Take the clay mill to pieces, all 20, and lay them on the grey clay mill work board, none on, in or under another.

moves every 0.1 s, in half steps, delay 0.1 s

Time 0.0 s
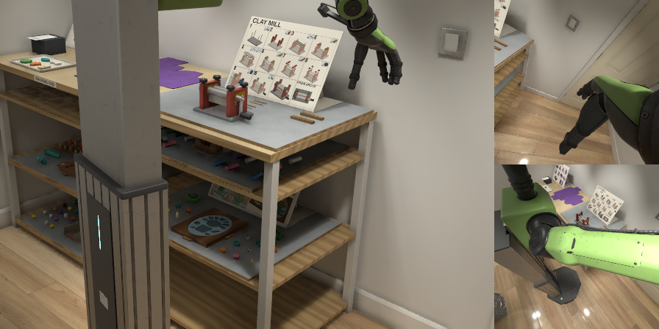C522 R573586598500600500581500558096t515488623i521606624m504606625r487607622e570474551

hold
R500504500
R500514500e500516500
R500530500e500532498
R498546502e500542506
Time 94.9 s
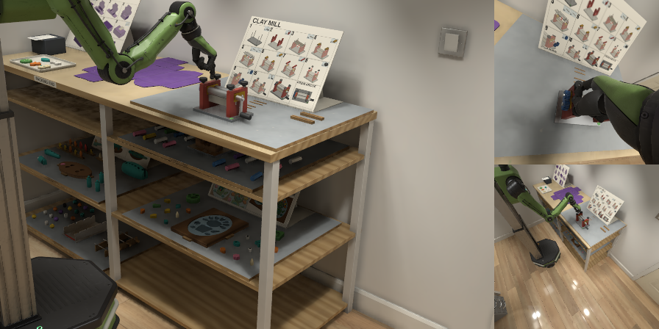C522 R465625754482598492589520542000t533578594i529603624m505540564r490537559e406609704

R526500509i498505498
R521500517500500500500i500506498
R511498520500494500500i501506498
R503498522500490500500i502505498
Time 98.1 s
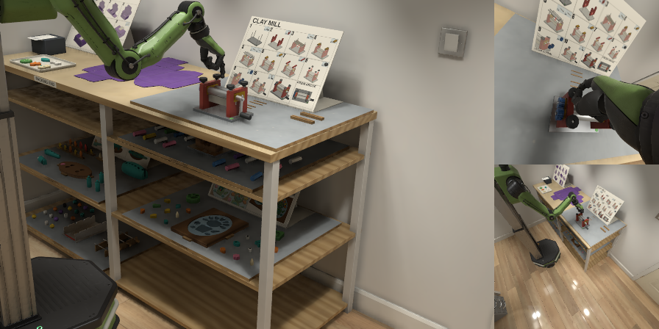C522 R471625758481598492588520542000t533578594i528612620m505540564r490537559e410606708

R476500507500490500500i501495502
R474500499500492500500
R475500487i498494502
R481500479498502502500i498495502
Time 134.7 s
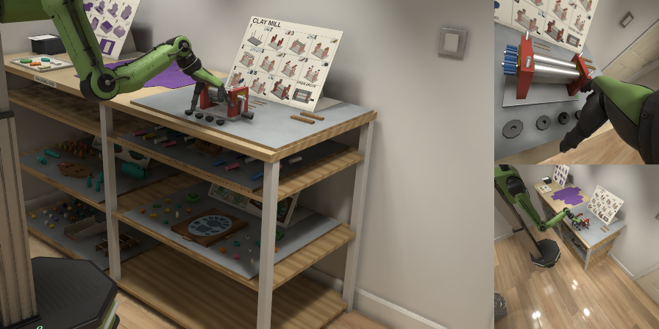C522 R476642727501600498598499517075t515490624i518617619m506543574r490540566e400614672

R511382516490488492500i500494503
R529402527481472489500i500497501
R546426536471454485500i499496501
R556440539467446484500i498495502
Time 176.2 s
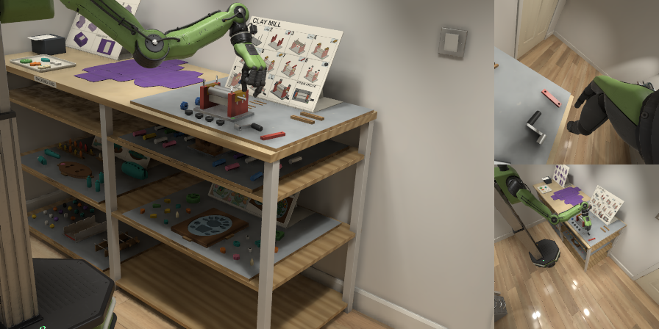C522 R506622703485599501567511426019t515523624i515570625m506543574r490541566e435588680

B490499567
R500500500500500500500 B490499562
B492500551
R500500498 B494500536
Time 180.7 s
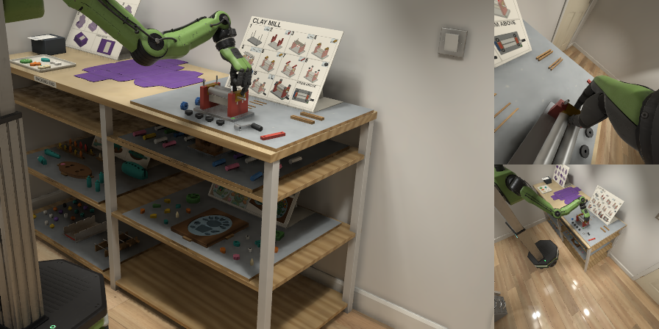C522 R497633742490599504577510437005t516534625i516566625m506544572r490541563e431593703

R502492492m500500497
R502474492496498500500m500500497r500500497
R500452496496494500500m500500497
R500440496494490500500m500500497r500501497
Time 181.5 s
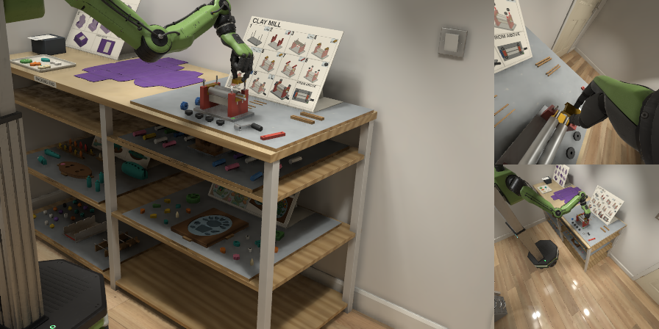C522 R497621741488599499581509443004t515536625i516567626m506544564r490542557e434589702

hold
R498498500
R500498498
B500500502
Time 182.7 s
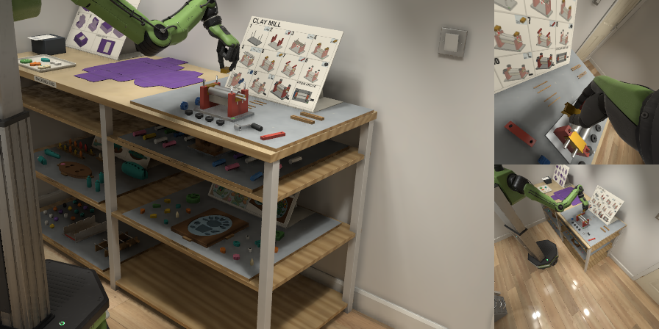C522 R484621775489599496592509462005t515536625i516567626m506545563r490543556e430589724

Rt504519493 B498500539
B499500521
R502500500
R504498496
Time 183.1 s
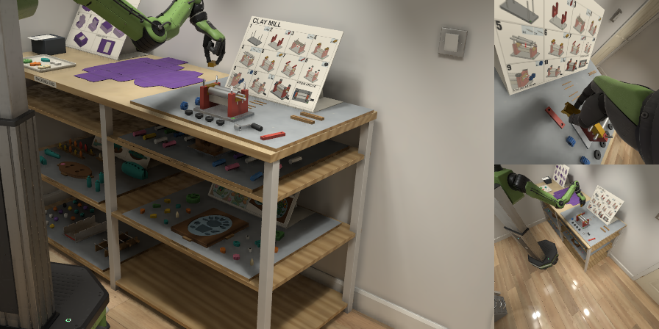C522 R473621793490599494596509473005t517536625i516567626m506545563r490543556e426589736

R502498498
hold
hold
hold
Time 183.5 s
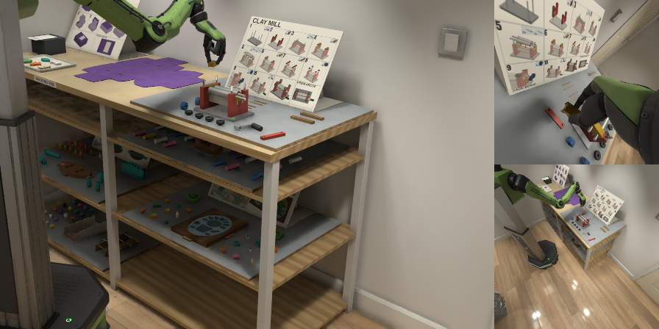C522 R474621793490599494596509473005t517536625i516567626m506545563r490543556e426589736

hold
R500502502500498500500
R499514512500492502500
R499530526500482504500
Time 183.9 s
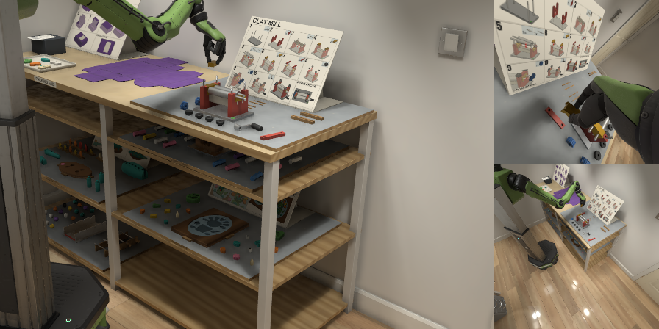C522 R474621793490599495596509473005t517536625i516567626m506545563r490543556e426589736

R500552542500468506500
R499568556502458506500t501519493i501482494
R497578564504452504500
R497578566506450500500
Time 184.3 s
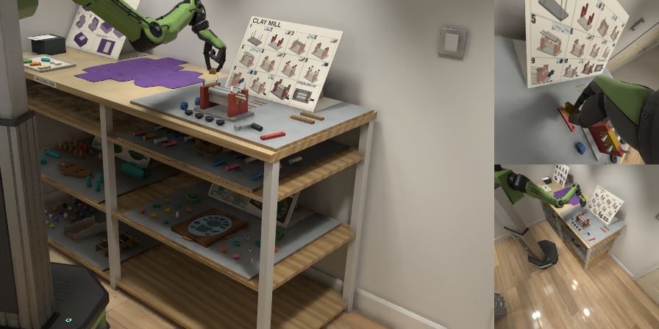C522 R474631801487599492599513494005t517536625i516567626m506545563r490543556e423591739

R497576560508452496500
R496570552508456494500
R498556534506470496500
R499540516504484498500
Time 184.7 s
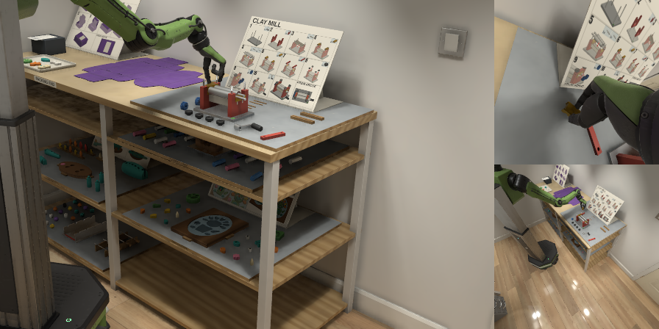C522 R474647813491599492595511528005t517536625i515567625m506545563r490543556e418592745

R500520504504494498500
R500506500t500518494
hold
hold
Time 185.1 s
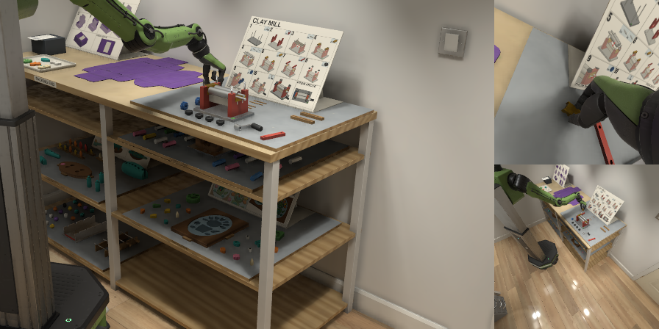C522 R473652815493600493593509535005t517536625i515567625m506545563r490543556e417592746

hold
Rt500514495i502487496
Rt500505499i501495499
Rt500499500i500501500
Rt500498500i500502500
Rt500497500i500503500
Rt500496500i500504500
Rt499488499i500507500m500499505r500498504
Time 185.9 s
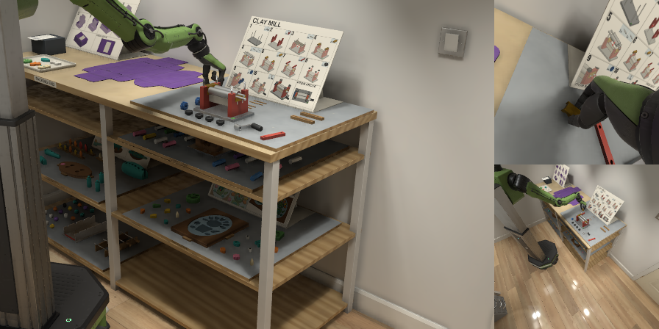C522 R474653815493599493593509535009t517533625i515570625m506545563r490543556e417592746

Rt498490499i500503500m500498507r500499505
Rt499494499i501499500m500499507r500499505
Ri500496500m500500506r500499506
hold
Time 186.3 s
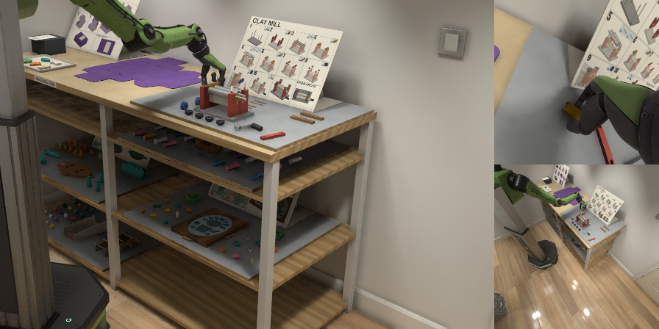C522 R474653815493599493593509535021t515523625i515574625m506543570r490541561e417592746

Ri500498500m500501503
R500496500r500500501
R500478500498500500500
R500458500498500498500
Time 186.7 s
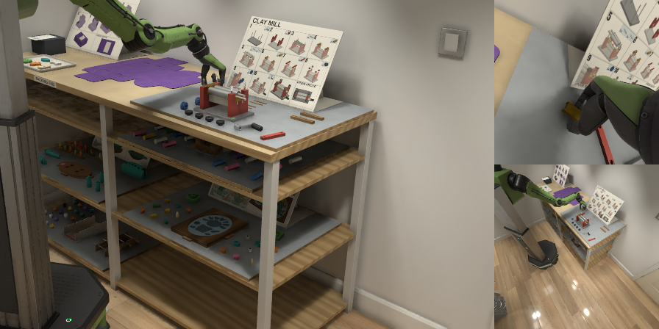C522 R474652815493599493593509535019t516523624i515571625m507544574r490540565e417592746

R500428502498502496500
R498410496498506496500
R499406474502520496500
R500420448506534494500
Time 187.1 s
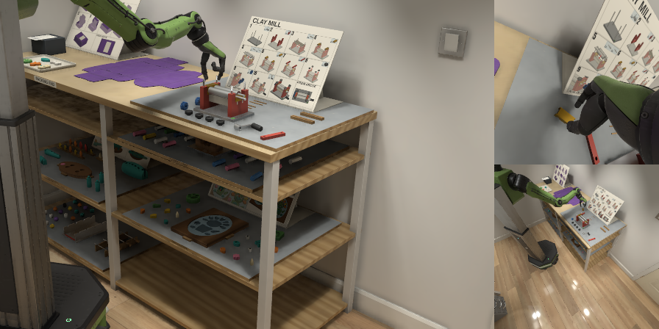C522 R474639815495600492594508533019t516523624i515571625m507544574r490540566e419592744

R501448426512544491500
R500474416516548489500
R498488412517548487500
R498488412519546483500
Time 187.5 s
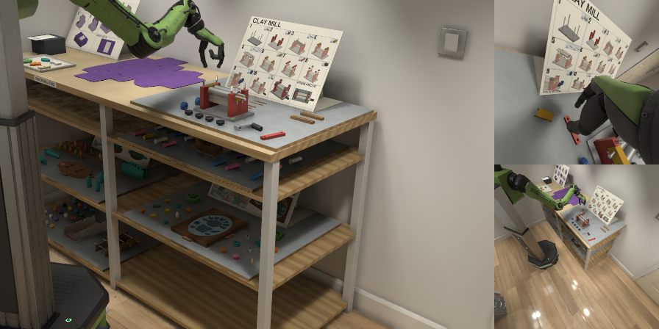C522 R474627801500600501600500505019t516523624i515571625m507544574r490540566e424594731

R496490410521544481500
R496490410521542481500
R498492412519540481500
R498492412519536479500
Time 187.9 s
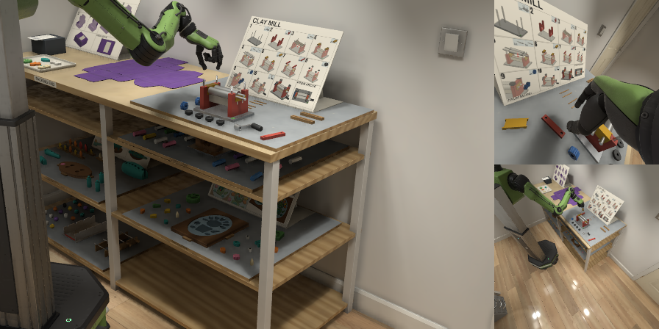C522 R473624784515598514596489473019t516523624i515571625m507544574r490540566e428594711

R498492412519534479500
R498490416519532479500
R499492428515526481500
R497494446511520485500
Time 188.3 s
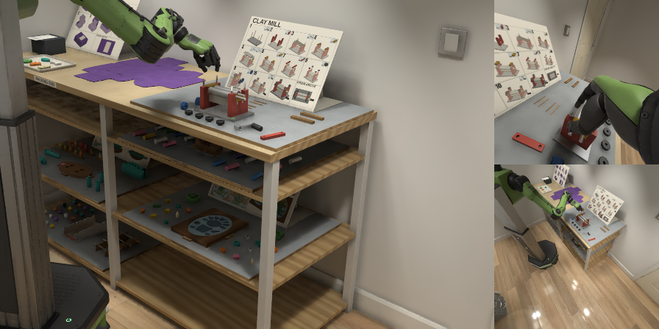C522 R474622766534591522583481448019t516523624i515571625m507544574r490540566e433588695

R499498470
R500500490500504498500
hold
hold
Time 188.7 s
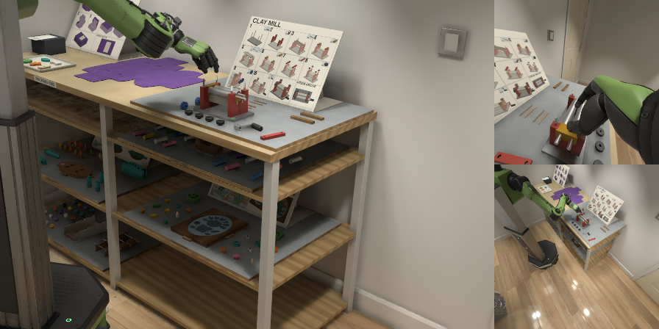C522 R474621758543588523577478440019t516523624i515571625m507544574r490540566e435583689

R498516502500504504500
R498532506502506510500
R498546508501506512500
R498552508497504514500
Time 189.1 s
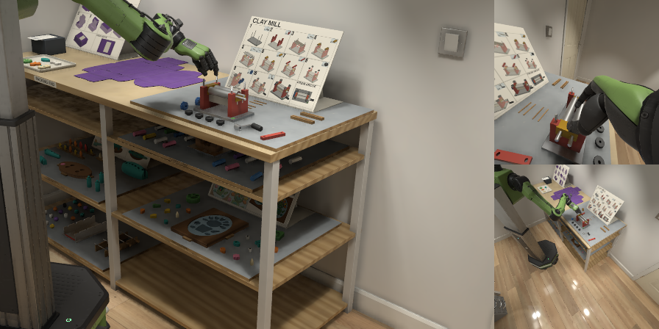C522 R473625759540589522576481438019t516523624i515571625m507544574r490540566e434586690

R498546506495502512500
R500532504494502510500
R500516502
R498506500498500502500r500500501
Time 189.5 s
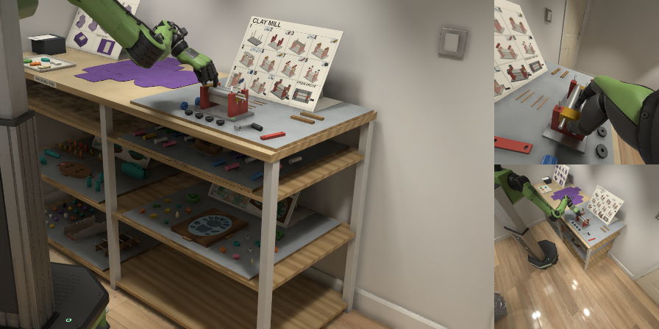C522 R473634760532593518576486437019t516523624i515571625m507544574r490540565e430592694

Rt499500500
Rm499499501
hold
Rt500504500i499496500
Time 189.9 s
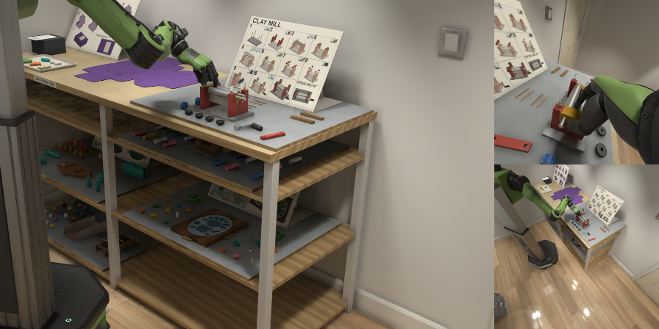C522 R473634760532593518576486437020t515523624i516572625m506544574r490540565e429592694

Ri499495500
Rt500504500
Rt500504500i499494499m501500500
Rt500504500i500493499
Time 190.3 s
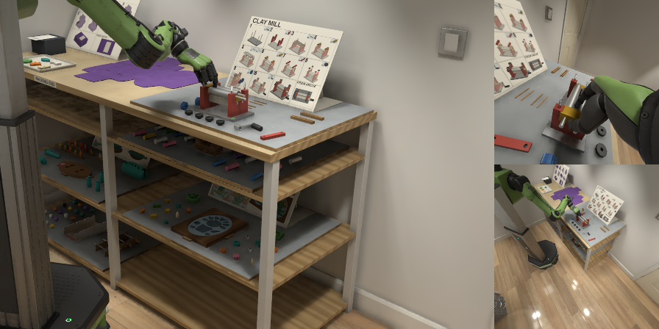C522 R473634760532593518576486437015t515527624i516570626m506543575r490540565e429592694

Rt500504500
Rt500504500i500495500
Rt500499500i500496500
Rt500503499i500497499m500500499
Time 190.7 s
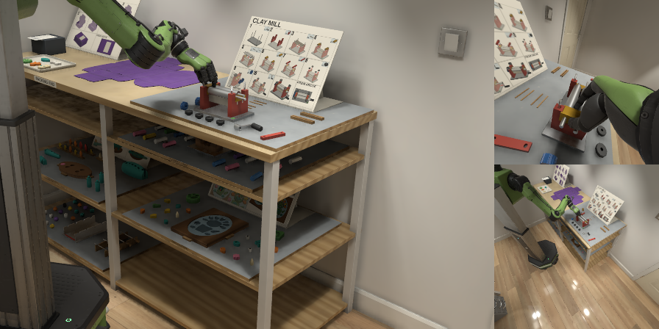C522 R473634760532593518576486437009t515530625i516565626m507543575r490540565e429592694

Rt501510497i501491497m500500497r500500498
Rt502516495i502485495r500500497
Rt502516495i502484495m500500497
R500500500t501516495m500500497r500500497
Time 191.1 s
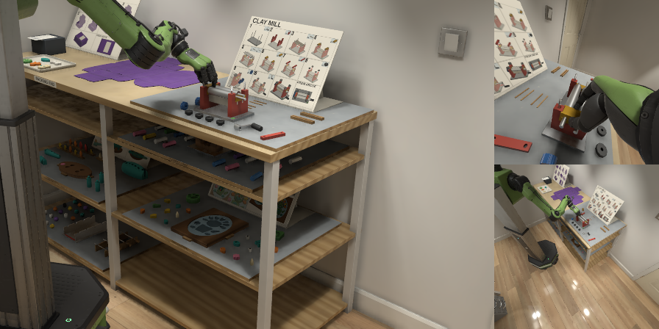C522 R473634760531593518576486437007t515532624i516564625m507544573r490541564e429592694

R500490498500500498500m500500497r500500497
R500474498500500496500m500500497
R498450500502496490500m500500497r500501497
R496438506503488488500t501513496i501487496m500500497
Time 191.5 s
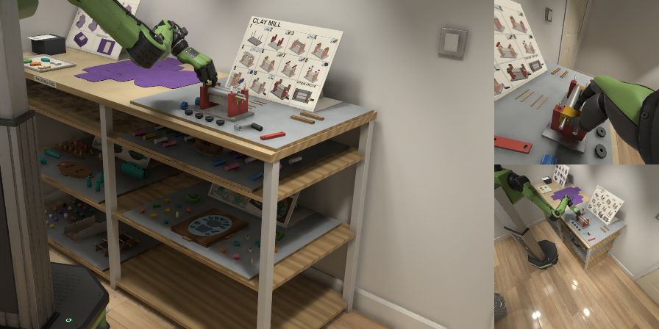C522 R473632760533593517576485437007t515532624i516563625m507544569r490541560e430591694

R492460536504472494500t501508498i500492498m500500497r500501497
R485492571502456506500t502507498i501493498m500500497
R482518593501450512500t502509498i502491498m500500497r500501498
R481528601499450512500t501511497i502489497m500501498
